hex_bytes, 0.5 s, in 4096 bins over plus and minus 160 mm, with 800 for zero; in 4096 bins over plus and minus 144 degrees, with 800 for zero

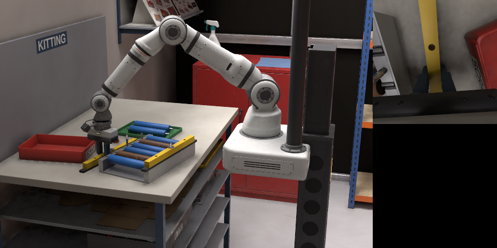R -316 766 1983, 0 100 0, -87 0 50, 20. Base. Camera 780, 0 30 95, 100 0 0

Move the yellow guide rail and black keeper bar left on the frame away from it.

8038047D1800800800B65800800800
